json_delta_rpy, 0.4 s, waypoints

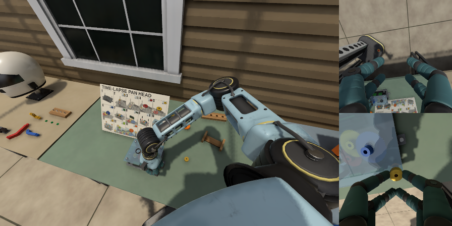R 320 -61 87, -7 9 -99, -84 -54 1, 18, tips 18 -16 130, 19 18 131, -19 7 127, -19 -6 127. L 236 472 372, 0 0 -100, 82 57 0, 40, tips 19 28 131, 19 -28 131, -19 -28 131, -19 27 131. Base. Head -30 48. Camera 120 -39 676, 58 -33 -74, -50 -87 0

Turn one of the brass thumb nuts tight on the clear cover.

{"right": {"position": {"x": 19.1, "y": 1.9, "z": 0.5}, "rotation": {"roll": 0.3, "pitch": -0.4, "yaw": -62.5}, "grip": 0.02, "thumb": {"thumb_x": 1.0, "thumb_y": 8.9, "thumb_z": -3.0}, "index": {"index_x": -2.0, "index_y": -20.5, "index_z": -8.5}, "middle": {"middle_x": 0.0, "middle_y": -5.1, "middle_z": -2.2}, "ring": {"ring_x": 0.0, "ring_y": 5.2, "ring_z": -2.4}}, "left": {"position": {"x": 0.0, "y": 0.6, "z": -0.3}, "rotation": {"roll": 0.0, "pitch": 0.1, "yaw": 0.0}, "thumb": {"thumb_x": 0.0, "thumb_y": -0.3, "thumb_z": 0.0}, "index": {"index_x": 0.0, "index_y": -0.4, "index_z": 0.1}, "middle": {"middle_x": 0.0, "middle_y": -0.3, "middle_z": 0.1}, "ring": {"ring_x": 0.0, "ring_y": 1.1, "ring_z": 0.1}}, "base": {"forward": 0.2, "left": 0.1, "turn_left": 0.0}}
